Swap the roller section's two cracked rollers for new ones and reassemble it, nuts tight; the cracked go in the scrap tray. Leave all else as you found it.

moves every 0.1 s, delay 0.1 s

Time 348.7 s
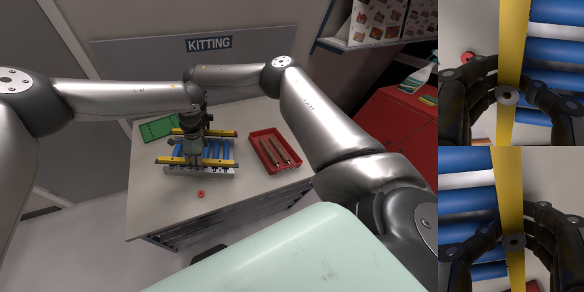C550 R477632387500599511506489599014t500485644i523516646m500516646r477516646e537540341 L474627338500599489506511599014t500515643i523484646m500484646r477484646e427528294 E478549

hold
hold
hold
R499501497 L498501499t500472485m500518492r500518492
R498500496 L497503499
R499500497e495498499 L497504500
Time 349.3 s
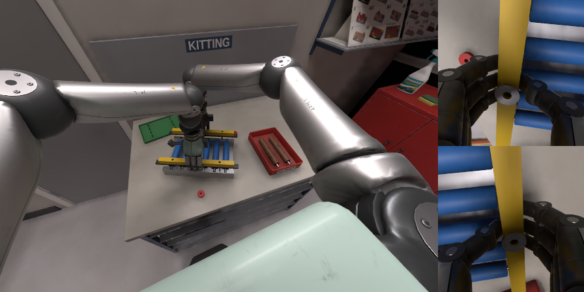C550 R477632386500599511506489599014t500484644i523516646m500516646r477516647e537540341 L474629338500599489506511599014t500515643i523484646m500484646r477484646e427529294 E478549

R501498500 L497505499
R503497501 L497506498
R503498501 L497506499
R500498501 L497504499
R498498501
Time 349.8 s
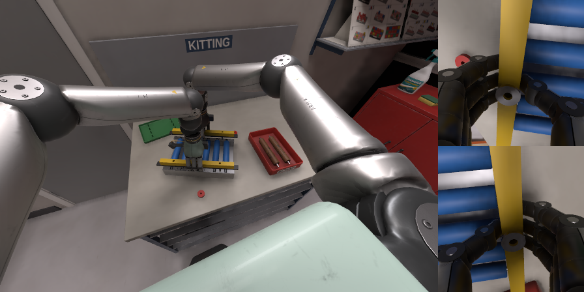C550 R477632387500599511506489599014t500484645i523515646m500515646r477515646e537539341 L474632338500599489506511599014t500516643i523485646m500484646r477484646e427531295 E478549

R498498499
R500498498t500527486i500484493m500486494r500484493
R502498497
R502499496
R501500497
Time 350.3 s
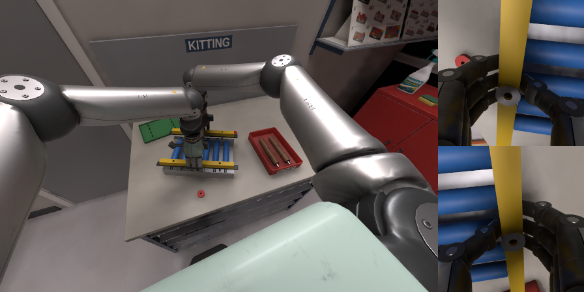C550 R477632386500599511506489599014t500484645i523515646m500515646r477515646e537539341 L474632338500599489506511599014t500516643i523485646m500484646r477484646e427531294 E478549

R500501499
hold
hold
hold
R499501499 L498501500
R499503500 L499500501
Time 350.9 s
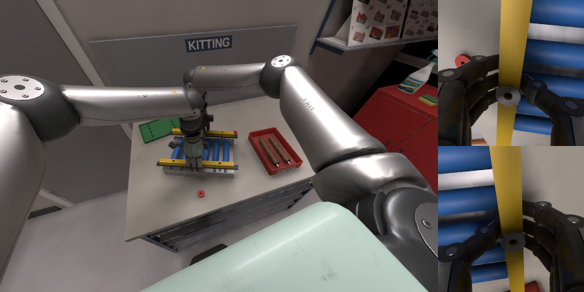C550 R477632386500599511506489599014t500484645i523515646m500515646r477515646e537539341 L474632338500599489506511599014t500516643i523485646m500484646r477484646e427531295 E478549

R499503500 L498500500
R499502499 L496500498
R499501499 L495500497
R499501499 L495500496
R499501499 L497500496
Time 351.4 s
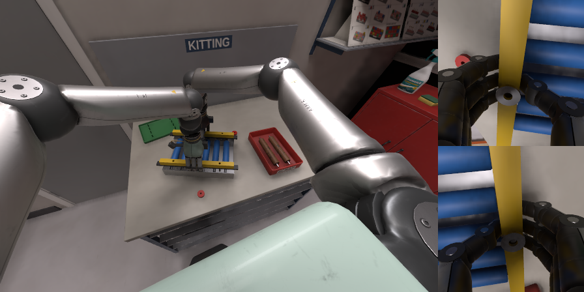C550 R477635386500599511506489599014t500484645i523515646m500515646r477515646e536541341 L474632338500599489506511599014t500516643i523485646m500485646r477484646e427531294 E478549

R499502499 L499500496
R500502499 L499500498
R500502499 L497500500
R500501499 L496500501
L495500502
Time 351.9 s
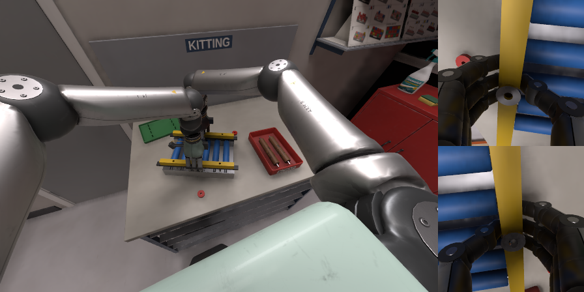C550 R477636386500599511506489599014t500484645i523515646m500515646r477515646e536542341 L474632338500599489506511599014t500516643i523485646m500485646r477484646e427531294 E478549

L496501500
L497502499
L498502498
hold
hold
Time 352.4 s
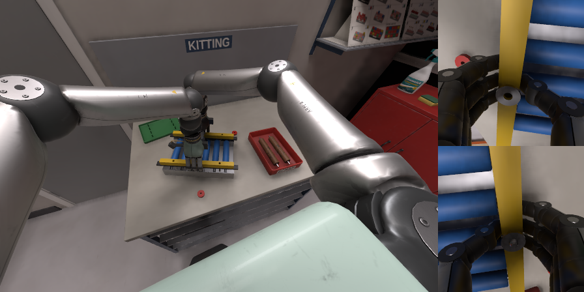C550 R477637387500599511506489599014t500484645i523515646m500515646r477515646e536542341 L474632338500599489506511599014t500516643i523485646m500485646r477484646e427531295 E478549

hold
R500502499 L499500498
R500505499 L501499498
R500505499 L499500498
R500503498 L497500498
L495499499
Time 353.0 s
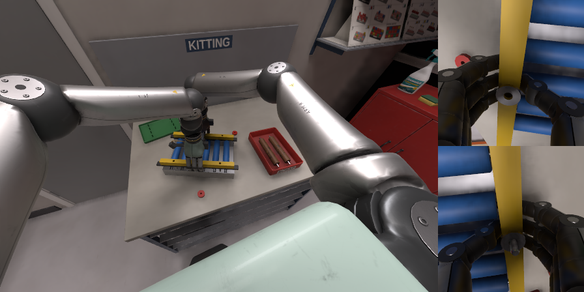C550 R477639386500599511506489599014t500484645i523515646m500515646r477515646e536543341 L474632338500599489506511599014t500516643i523485646m500485646r477485646e428531294 E478549

L494499498
L496499497t500472486m500518492r500518492
L497499496
L498498498
L498498501
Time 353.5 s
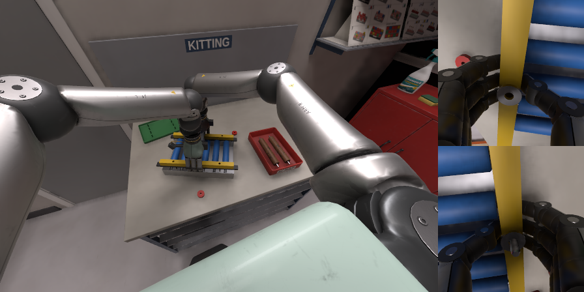C550 R477639386500599511506489599014t500484645i523515646m500515646r477515646e536543341 L474632337500599489506511599014t500516644i523485646m500485645r477485645e426531294 E478549

L498498503
R499500499 L497499503
L497499501
L497500499
hold
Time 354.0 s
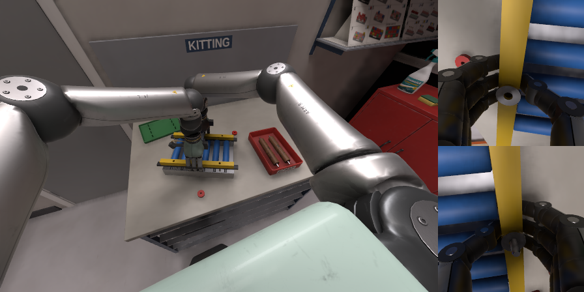C550 R477639387500599511506489599014t500484645i523515646m500515646r477515646e535544341 L474632338500599489506511599014t500516644i523485646m500485645r477485645e427531295 E478549

L497500499
hold
hold
L497501498
L498504498
L498505499
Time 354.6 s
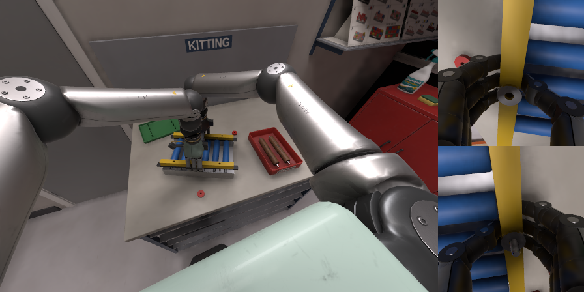C550 R477639387500599511506489599014t500484645i523515646m500515646r477515646e535543341 L474633338500599489506511599014t500516644i523485646m500485645r477485645e427531295 E478549

L498503499
L498502499
L498502499
L498502499
L498502499
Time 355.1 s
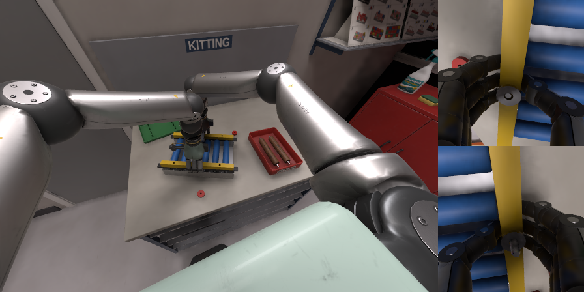C550 R477639386500599511506489599014t500484645i523515646m500515646r477515646e535543341 L474635338500599489506511599014t500516644i523485646m500485645r477485645e427533295 E478549

L498502499
L498503499
hold
hold
hold
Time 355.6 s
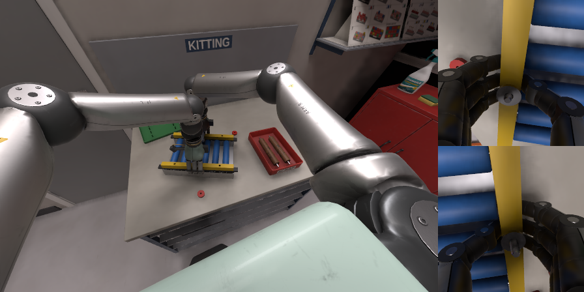C550 R477639386500599511506489599014t500484645i523515646m500515646r477515646e535543341 L474637338500599489506511599014t500516644i523485646m500485645r477485645e427534295 E478549

L498503499
L498507499
L498507499
L498505499
hold
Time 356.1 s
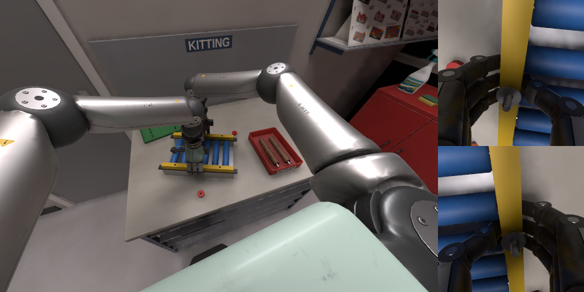C550 R477639386500599511506489599014t500484645i523515646m500515646r477515646e535543341 L474639338500599489506511599014t500516644i523485645m500485645r477485645e428536295 E478549

hold
Rt500520491i500487495m500489496r500487495 L497502499t500478489i500513495m500513495r500513495
R500499499t500507498i500495499m500496499r500495499 L497501499t500492497i500505498m500505498r500505498
Rt500499500i500501500m500501500r500501500 L498500499t500501500i500499500m500499500r500499500
R500498499
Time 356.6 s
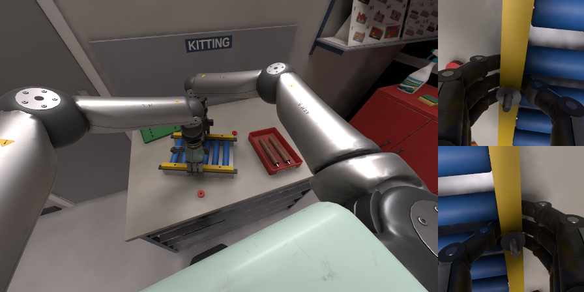C550 R477639387500599511506489599015t500483645i523516646m500516646r477515647e535543341 L474639338500599489506511599015t500517644i523484646m500484646r477484646e428536296 E478549

Rm500501500r500501500 L498499499t500501500
R500497499t500500499i500501500m500501500r500501500 L498498499t500501500i500499500m500499500r500500499
R499496499t500498500i500503500m500503500r500503500 L499497499t500503500i500498500m500498500r500498500
R499495499t500493500i500507500m500506500r500507500 L499495499t500508500i500493500m500493500r500493500
R499488498t500488500i500510500m500510500r500510500 L500488499t500513500i500489500m500489500r500487500
